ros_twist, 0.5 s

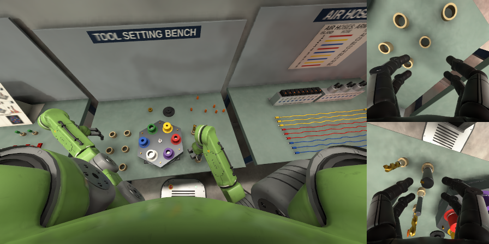R 305 -91 128, 0 0 -100, -38 92 0, 56, tips 18 -36 147, 18 36 146, -18 36 146, -18 -36 146. L 360 535 161, 0 0 -100, -71 71 0, 71, tips 18 43 146, 18 -43 147, -18 -43 147, -18 43 147. Base. Head 0 60. Camera 98 1 847, 50 0 -87, 0 -100 0

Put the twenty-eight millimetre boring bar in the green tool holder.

right_twist: {linear: {x: 0.002, y: 0.002, z: -0.082}, angular: {x: 0.00, y: 0.00, z: 0.00}}
right_gripper: {position: 0.056}
right_thumb: {thumb_x: 0.000, thumb_y: 0.000, thumb_z: 0.000}
right_index: {index_x: 0.000, index_y: 0.000, index_z: 0.000}
right_middle: {middle_x: 0.000, middle_y: 0.000, middle_z: 0.000}
right_ring: {ring_x: 0.000, ring_y: 0.000, ring_z: 0.000}
left_twist: {linear: {x: 0.001, y: 0.000, z: 0.000}, angular: {x: 0.00, y: 0.00, z: 0.00}}
left_gripper: {position: 0.071}
left_thumb: {thumb_x: 0.000, thumb_y: 0.000, thumb_z: 0.000}
left_index: {index_x: 0.000, index_y: 0.000, index_z: 0.000}
left_middle: {middle_x: 0.000, middle_y: 0.000, middle_z: 0.000}
left_ring: {ring_x: 0.000, ring_y: 0.000, ring_z: 0.000}
cmd_vel: {linear: {x: 0.000, y: 0.000}, angular: {z: 0.000}}
head: {pan: 0.00, tilt: 0.00}
